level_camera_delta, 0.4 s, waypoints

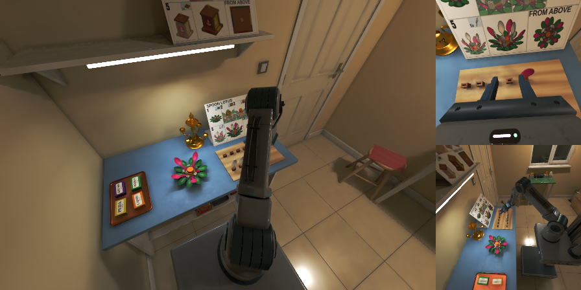R 199 710 723, -28 72 63, 91 0 41, 45. Base. Camera 1629, 0 72 69, 100 0 0

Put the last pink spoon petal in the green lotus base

R544515522503496502500 B500500500
